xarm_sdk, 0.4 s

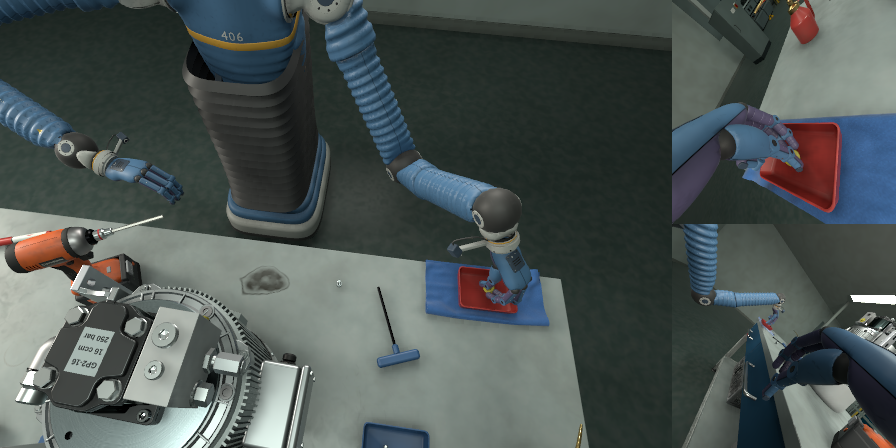R 510 -100 42, 13 60 -79, 17 77 61, 30, tips 15 19 144, 23 64 142, 6 64 142, -10 65 137. L 651 708 30, 0 1 -100, -71 -71 0, 14, tips 14 -26 144, 24 -53 141, 6 -58 142, -9 -32 65. Camera 955 380 837, -46 -5 -88, -13 99 1
right.set_servo_cartesian([509.8, -99.8, 41.6, 142.1, -0.2, 167.8])
right.set_gripper_position(218)
right.move_thumb(14.6, 19.1, 144.4)
right.move_index(22.9, 63.9, 142.4)
right.move_middle(5.9, 63.8, 142.1)
right.move_ring(-10.5, 64.9, 137.3)
left.set_servo_cartesian([650.8, 708.0, 30.5, -179.9, 0.4, -45.1])
left.set_gripper_position(104)
left.move_thumb(13.6, -26.0, 144.2)
left.move_index(24.0, -52.9, 141.4)
left.move_middle(5.9, -57.5, 142.3)
left.move_ring(-8.7, -32.4, 65.1)

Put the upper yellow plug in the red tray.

right.set_servo_cartesian([509.8, -99.7, 41.6, 142.1, -0.2, 167.8])
right.set_gripper_position(217)
right.move_thumb(14.5, 18.5, 144.4)
right.move_index(22.8, 64.1, 142.4)
right.move_middle(5.9, 64.3, 142.7)
right.move_ring(-10.5, 65.2, 137.4)
left.set_servo_cartesian([650.7, 707.2, 26.4, -179.9, 0.3, -45.1])
left.set_gripper_position(77)
left.move_thumb(13.6, -28.1, 144.2)
left.move_index(24.0, -52.8, 141.4)
left.move_middle(5.9, -54.4, 141.1)
left.move_ring(-8.7, -32.4, 65.2)
